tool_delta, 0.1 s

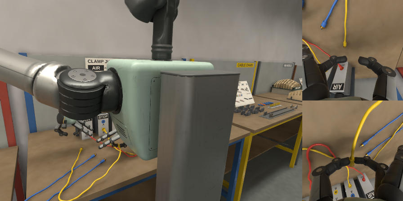R -153 454 803, -41 91 4, -78 -33 -53, 7, tips 0 -14 127, 23 104 128, 0 10 129, -23 103 128. L -403 414 837, 0 97 23, -98 4 -19, 25, tips 0 22 129, 23 -102 129, 0 -20 130, -23 -102 129. Base. Camera 527, 1 25 97, 100 -4 0

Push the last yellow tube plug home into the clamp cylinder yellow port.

R500500500500500500493t500516489i500500500m500474482r500500499 L482470524503498507499t500500499i500500500m500500500r500500500 B500500500
